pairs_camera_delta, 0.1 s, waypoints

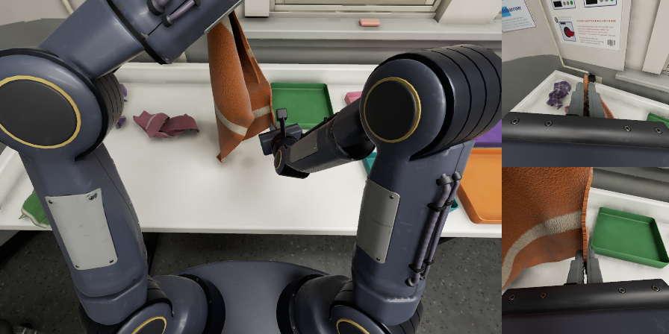R 71 -122 719, -11 -50 86, 96 -28 -4, 4. L -56 -357 353, -54 -47 70, 84 -26 47, 4. Base. Head 0 56. Camera 681, 0 -56 -83

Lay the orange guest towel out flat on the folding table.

R: position x=+30 y=-11 z=-17 rotation rx=-4.4 ry=+3.7 rz=-8.4 grip=+2 | L: position x=-15 y=+12 z=+10 rotation rx=-2.1 ry=+4.0 rz=+10.8 grip=-1 | base forward=+0 left=+1 turn_left=+0.0 | head pan=-0.9 tilt=-0.4
